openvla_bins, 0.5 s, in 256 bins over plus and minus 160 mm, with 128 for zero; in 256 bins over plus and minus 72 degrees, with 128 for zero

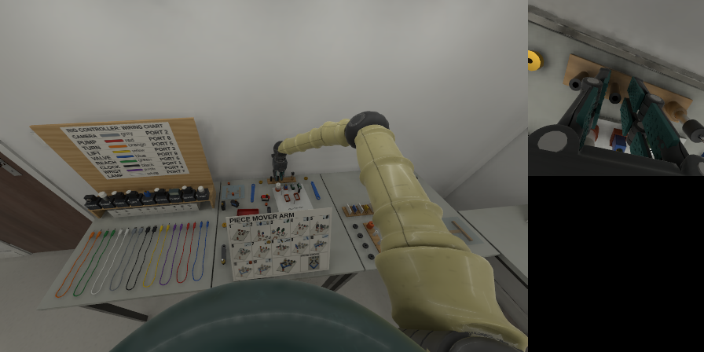R 92 2 1137, -1 65 76, 98 -13 12, 25. Base. Head -5 45. Camera 851, 0 -71 -71

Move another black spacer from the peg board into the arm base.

128 128 128 128 128 128 0 128 128 128 128 128
